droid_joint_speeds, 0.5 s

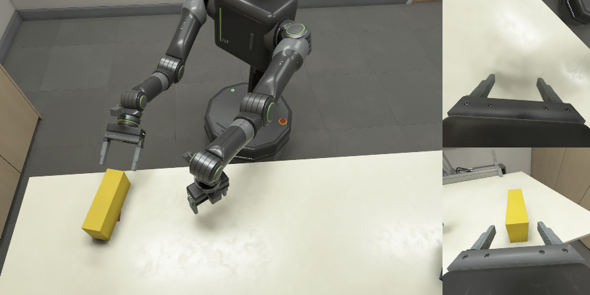R joints 69 -8 50 14 -48 -8, 826 78 839, 80 46 -38, 50 -87 0, 92. L joints 83 27 23 16 -108 -113, 721 360 802, 0 0 -100, -96 26 1, 92. Torso joints 430. Camera 978 628 1666, -41 -35 -84, -65 76 0

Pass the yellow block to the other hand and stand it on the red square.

[-0.20, 0.03, 0.88, -0.06, -0.69, 0.09, 0.17, 0.01, 0.00, -0.02, 0.00, 0.01, 0.00, 0.17, 0.000]
